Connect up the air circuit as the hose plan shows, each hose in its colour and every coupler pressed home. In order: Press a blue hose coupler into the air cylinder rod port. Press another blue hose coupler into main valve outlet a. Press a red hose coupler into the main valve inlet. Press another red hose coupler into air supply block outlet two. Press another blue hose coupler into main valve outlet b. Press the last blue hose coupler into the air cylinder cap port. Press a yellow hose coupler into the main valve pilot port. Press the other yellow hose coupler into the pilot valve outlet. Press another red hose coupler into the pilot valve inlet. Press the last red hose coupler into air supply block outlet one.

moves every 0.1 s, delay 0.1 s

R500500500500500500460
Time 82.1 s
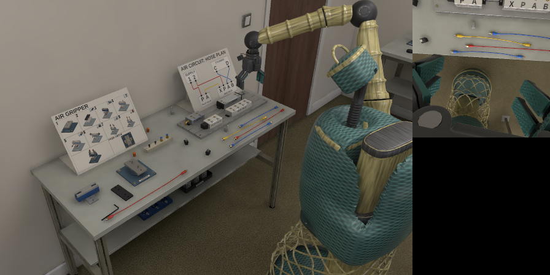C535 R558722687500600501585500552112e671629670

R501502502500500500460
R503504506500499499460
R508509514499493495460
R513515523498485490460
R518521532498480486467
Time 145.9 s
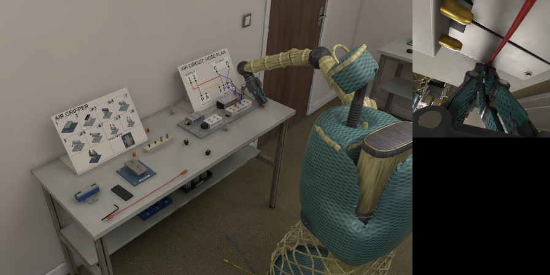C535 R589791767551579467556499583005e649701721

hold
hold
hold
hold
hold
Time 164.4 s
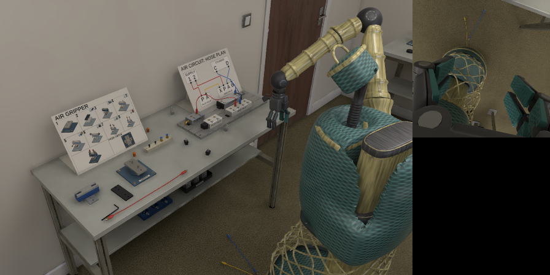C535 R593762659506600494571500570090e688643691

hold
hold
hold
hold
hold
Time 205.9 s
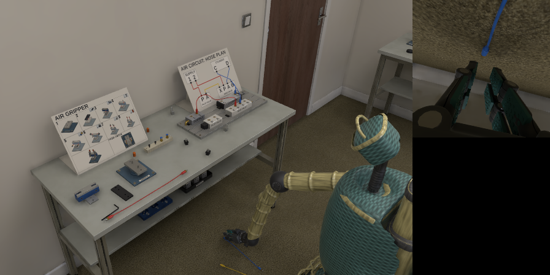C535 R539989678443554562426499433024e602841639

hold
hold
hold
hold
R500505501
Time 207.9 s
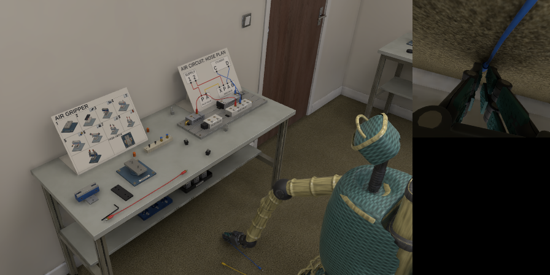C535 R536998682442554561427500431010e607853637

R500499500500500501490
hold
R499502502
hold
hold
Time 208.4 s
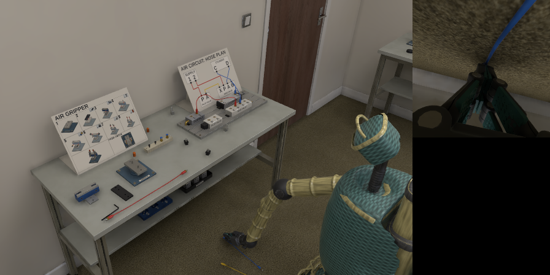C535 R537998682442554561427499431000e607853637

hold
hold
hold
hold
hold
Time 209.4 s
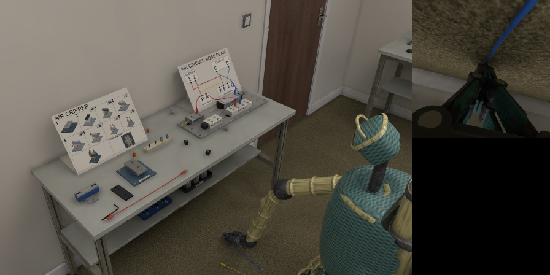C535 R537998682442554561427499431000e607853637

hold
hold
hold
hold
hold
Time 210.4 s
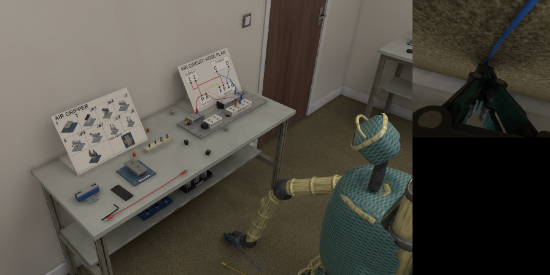C535 R537998682442554561427499431000e607853637

hold
hold
hold
hold
hold
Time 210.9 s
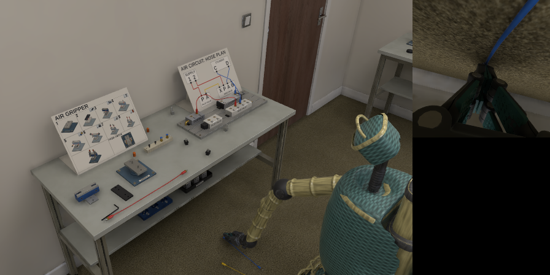C535 R537998682442554561427499431000e607853637

hold
R500500500500501499518
hold
R501495499
R503490496
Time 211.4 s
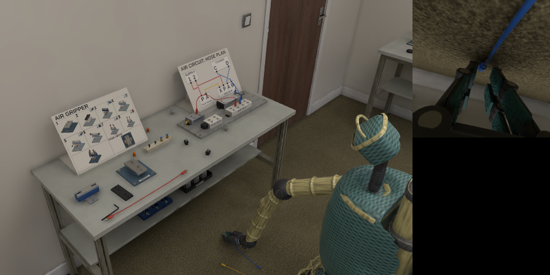C535 R537998682443554561427500432024e607853637

R502488495
R501491496
R501496497
R500498499
hold
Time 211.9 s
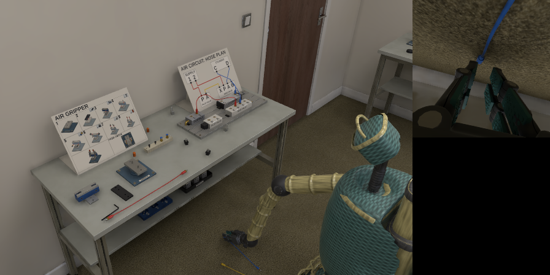C535 R538993680443554561427500432024e604847638

hold
hold
hold
hold
hold
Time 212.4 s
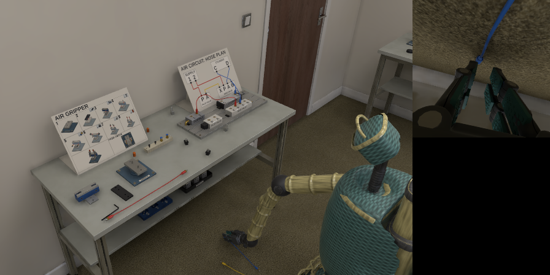C535 R538993680443554561427500432024e604847638

hold
hold
hold
hold
hold
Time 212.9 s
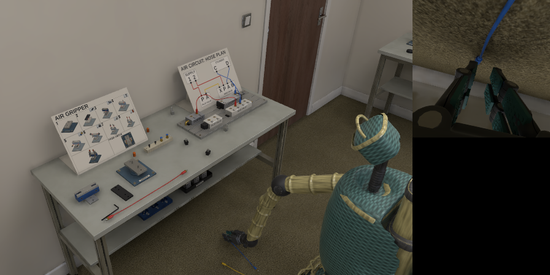C535 R538993680443554561427500432024e604847638

hold
hold
hold
hold
hold
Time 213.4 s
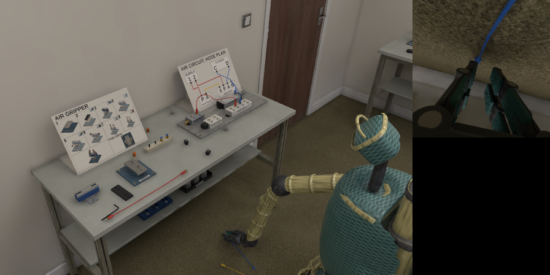C535 R538993680443554561427500432024e604847638

hold
hold
hold
hold
hold
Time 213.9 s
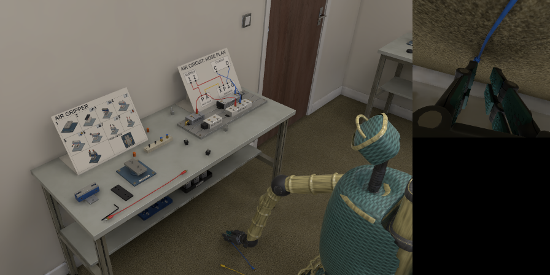C535 R538993680443554561427500432024e604847638

hold
hold
hold
hold
hold
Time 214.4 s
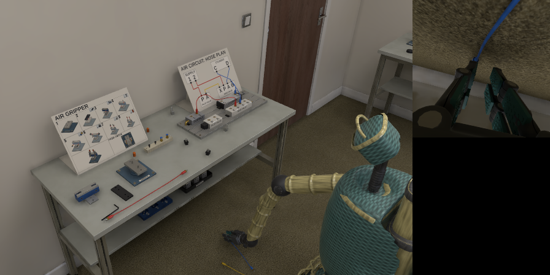C535 R538993680443554561427500432024e604847638

hold
hold
hold
hold
hold
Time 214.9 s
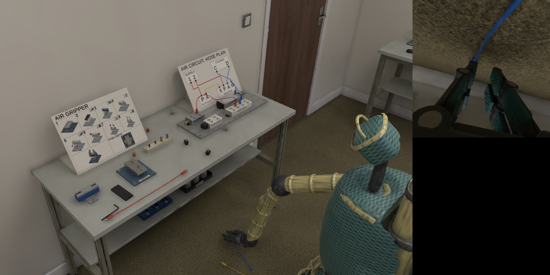C535 R538993680443554561427500432024e604847638

hold
hold
hold
hold
hold
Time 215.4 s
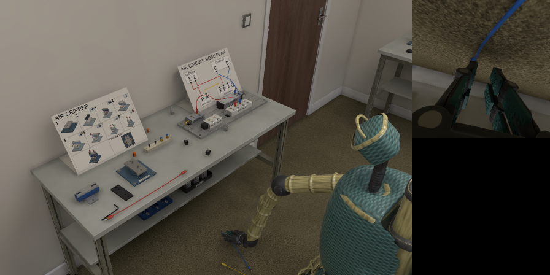C535 R538993680443554561427500432024e604847638

R500498502
R499496508500502500500
R494495530499506500500
R491497548499508499500e511508511
R494499539499506499500
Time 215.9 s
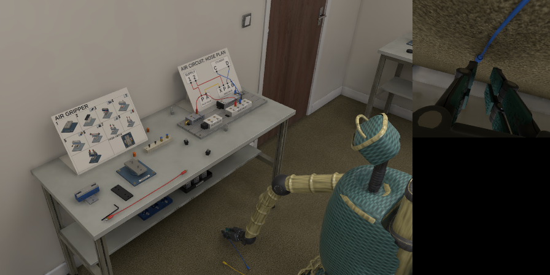C535 R536992689446555564423499436024e605847639

R498502518499504500500
hold
R500501501
R500500500
hold
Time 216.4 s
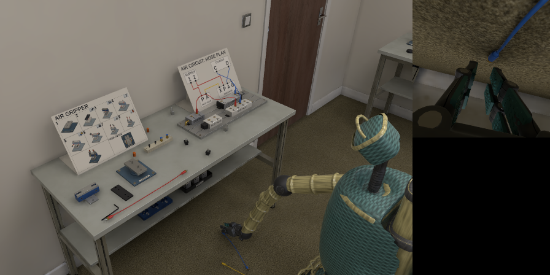C535 R535992696450556566420499440024e608850642

hold
hold
hold
hold
hold
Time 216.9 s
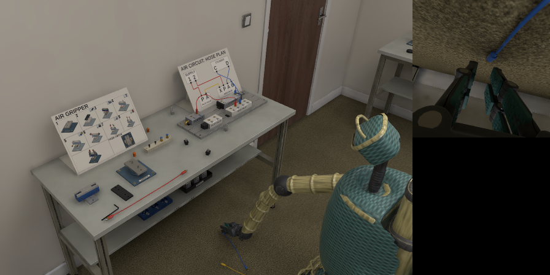C535 R535992696450556566420499440024e608850642

hold
hold
hold
hold
hold
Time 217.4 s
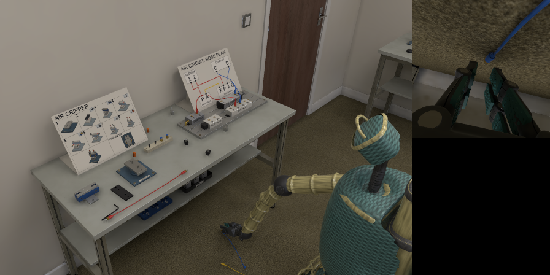C535 R535992696450556566420499440024e608850642

hold
R499503498500504500500
R498507497501508500500
R498510496501508500500
R499510498501505500500
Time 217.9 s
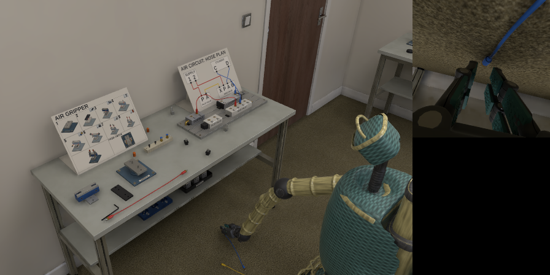C535 R534995696455555570416499446024e608853639

R499509498500503500500
R500507499
R500503500
hold
hold
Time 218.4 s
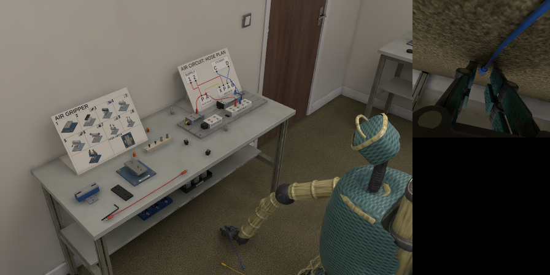C535 R534998695458555572414499449024e611860636

R500500500500500500486
hold
hold
hold
R499500500
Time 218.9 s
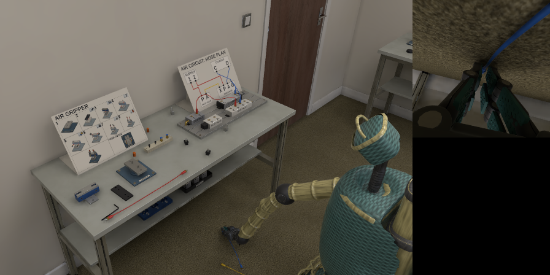C535 R534998695458555572414499449010e611860635

R497500503
R496500507
R496500508
R496500507
hold
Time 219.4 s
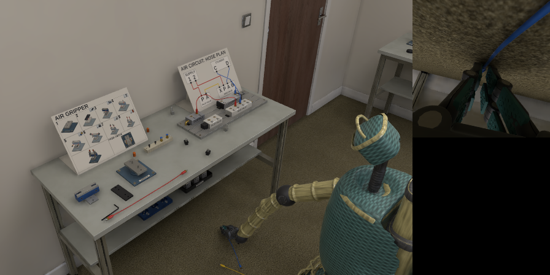C535 R532999698458555572414499449010e612862635

R500500500
hold
hold
R500500500500500500490
hold
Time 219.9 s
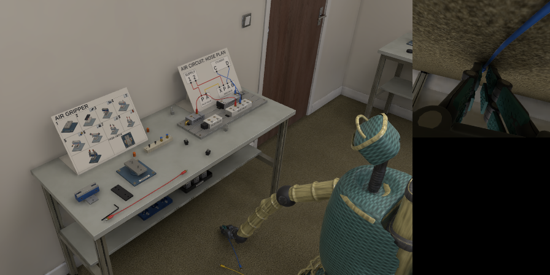C535 R532999698458555572414499449010e612863635

R500500500
hold
hold
hold
hold
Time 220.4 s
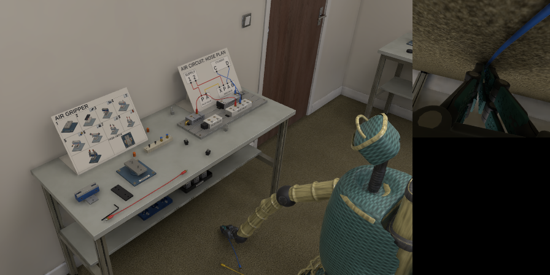C535 R532999698458555572414499449004e612863635

hold
hold
hold
hold
hold
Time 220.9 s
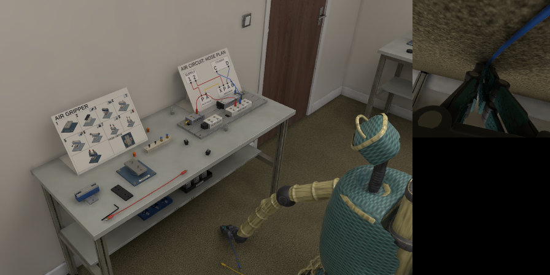C535 R532999698458555572414499449004e612863635

hold
hold
hold
hold
hold
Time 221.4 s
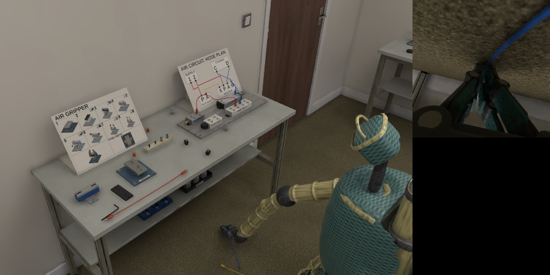C535 R532999698458555572414499449004e612863635

hold
hold
hold
hold
hold
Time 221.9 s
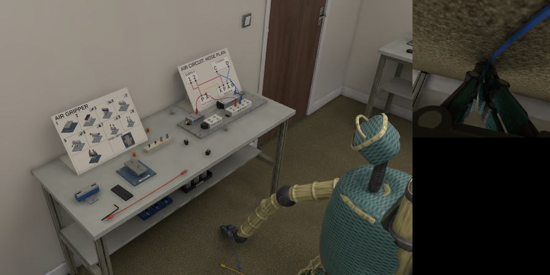C535 R532999698458555572414499449004e612863635

hold
hold
hold
hold
hold
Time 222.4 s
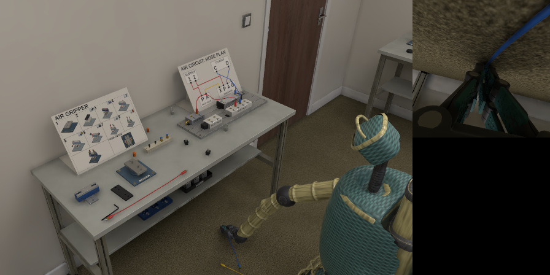C535 R532999698458555572414499449004e612863635

hold
hold
hold
hold
hold
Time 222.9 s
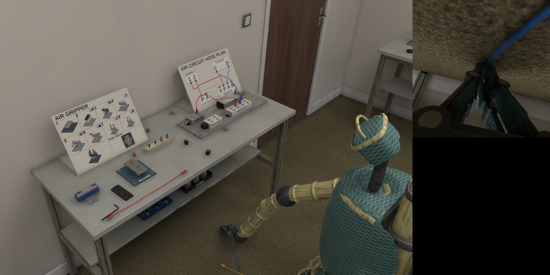C535 R532999698458555572414499449004e612863635

hold
hold
hold
hold
hold
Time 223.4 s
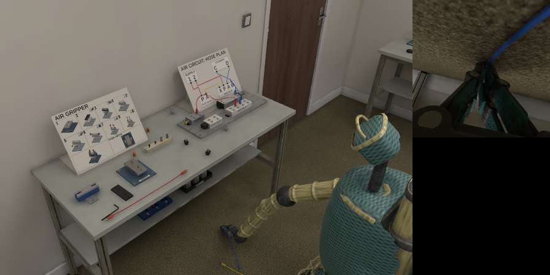C535 R532999698458555572414499449004e612863635

hold
hold
hold
hold
hold
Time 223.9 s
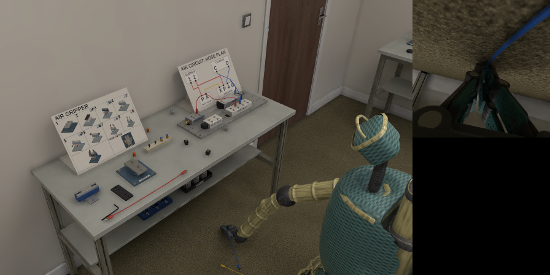C535 R532999698458555572414499449004e612863635

hold
hold
hold
hold
hold
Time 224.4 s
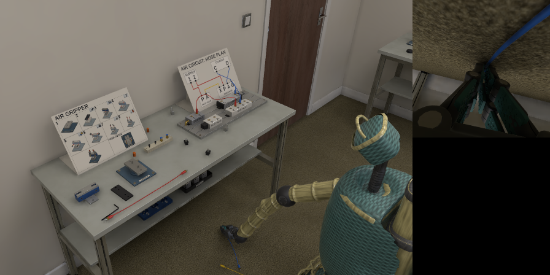C535 R532999698458555572414499449004e612863635

hold
hold
hold
hold
hold
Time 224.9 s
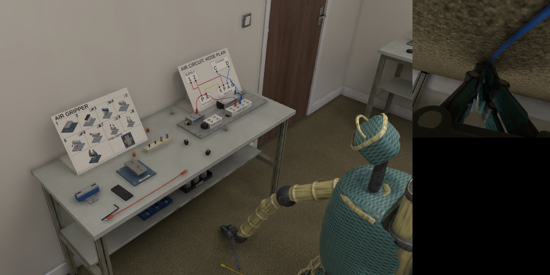C535 R532999698458555572414499449004e612863635

hold
hold
hold
hold
hold
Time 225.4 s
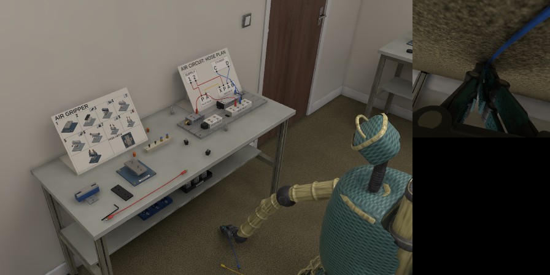C535 R532999698458555572414499449004e612863635

hold
hold
hold
hold
hold
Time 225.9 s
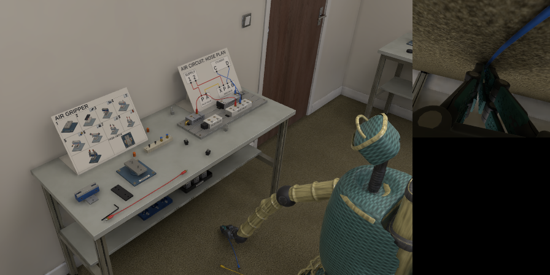C535 R532999698458555572414499449004e612863635

hold
hold
hold
hold
hold
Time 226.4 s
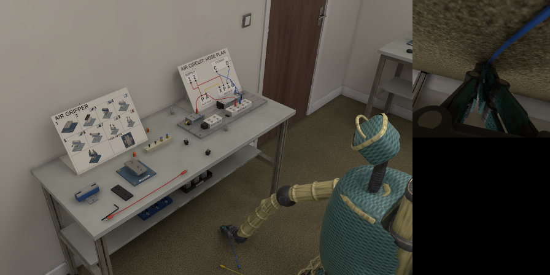C535 R532999698458555572414499449004e612863635

hold
hold
hold
hold
hold
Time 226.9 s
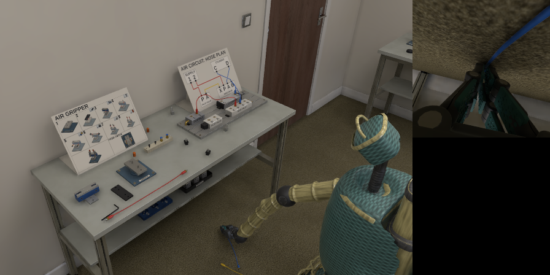C535 R532999698458555572414499449004e612863635

hold
hold
hold
hold
hold
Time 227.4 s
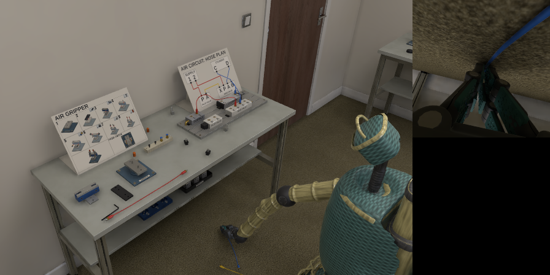C535 R532999698458555572414499449004e612863635

hold
hold
hold
hold
hold
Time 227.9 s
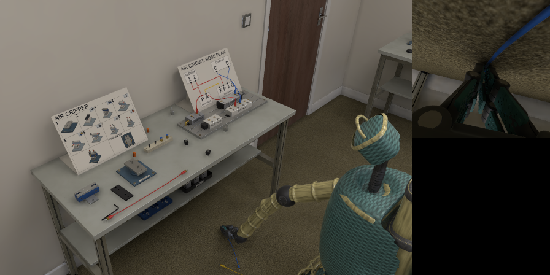C535 R532999698458555572414499449004e612863635

hold
hold
hold
hold
hold
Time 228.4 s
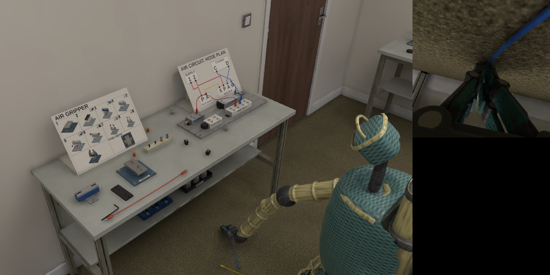C535 R532999698458555572414499449004e612863635

hold
hold
hold
hold
hold
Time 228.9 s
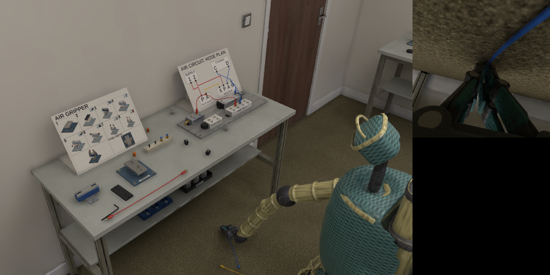C535 R532999698458555572414499449004e612863635

hold
R501495498
R503488495
R507477490e484463515
R514469483e480450518
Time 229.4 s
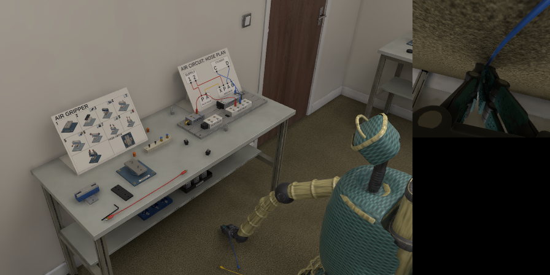C535 R533995696457555572414499449004e610859636

R520460477e477441517
R524456472e478438512
R527453469e481440509
R529452468e484444506
R529452468501501500500e486446501
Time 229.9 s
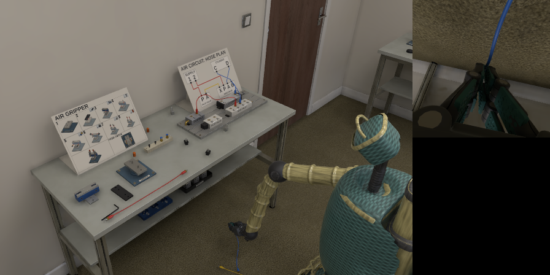C535 R546973682457555571414499449004e599828644

R530451470e495451509
R528450471498504502500e506454521
R527449473495507505500e510455523
R525448475493510507500
R524447476492511508500
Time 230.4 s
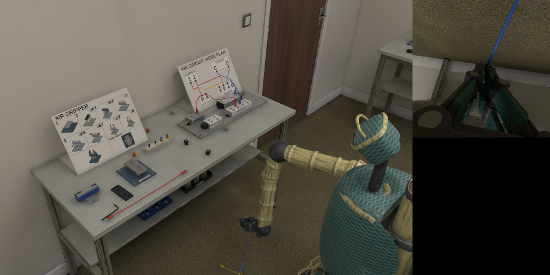C535 R561946666459557571411492455004e598800651

R522446479491512508500
R521445482490513509500
R520445485490514510500
R519445487489515510500
R516445489489515510500e533453522
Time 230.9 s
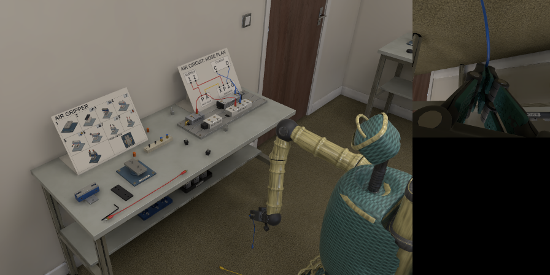C535 R573917655465563569407471480002e606773660

R515445491489515511500e540455526
R514445493488516511500e544457525
R513445495488516512500e547457524
R512446496487516512500e551460522
R511447498487517512500e555463521
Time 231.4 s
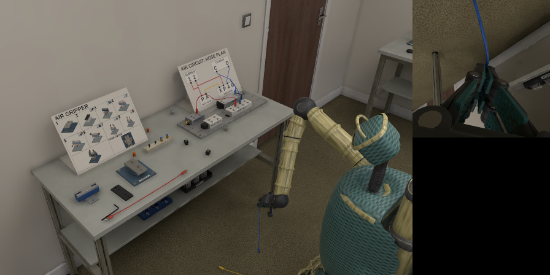C535 R581887651470572563414451514002e627749672

R511446499487517511500e558465519
R510446500487516511500e561468517
R509446501487516512500e563471515
R509447502487517512500e564475512
R509446503487517512500e565478509
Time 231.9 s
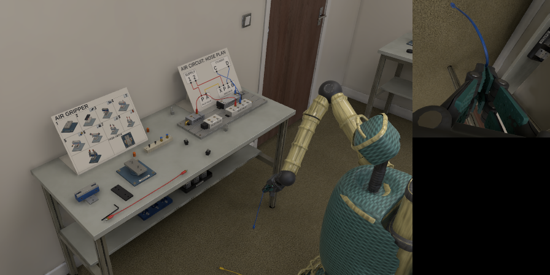C535 R587858650471580553435443550002e658730682

R508446504487517512500e566481507
R508446505487517512500e566484505
R507446506487516512500e564488502
R507445507487516512500e563491500
R506445508487516512500e560495499
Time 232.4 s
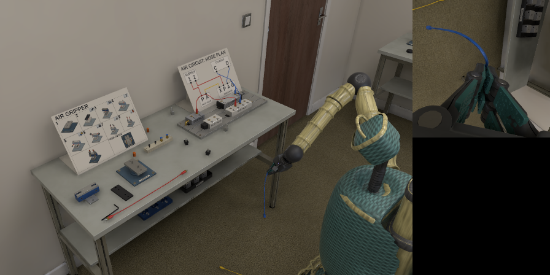C535 R592830652467584542467448579002e693720686

R506445510488516512500e558499498
R506444511488516511500e554501496
R506444512488516511500e550502495
R505443513488515511500e545503494
R505443515488514511500e541504493
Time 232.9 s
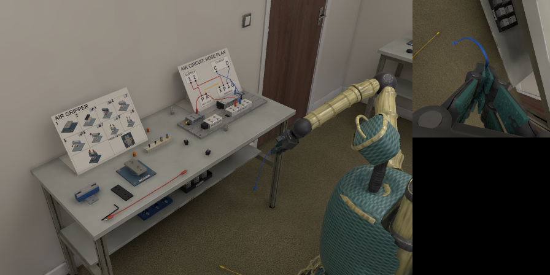C535 R596800658460586533502465594002e723719684

R504443517489514511500e536505494
R504443518490514510500e529510498
R504442519490513509500e523510499
R503442522491512509500e519505496
R502441524492511508500e515500494
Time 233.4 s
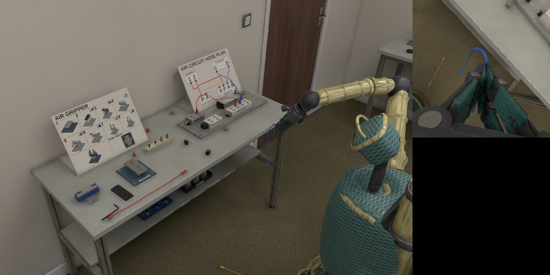C535 R599769667452584527531488594002e741723682

R501442525493509507500e510497494
R501442527495507505500e505494495
R501443529498504503500e499492495
R500445530e494490495
R499452529e492490496
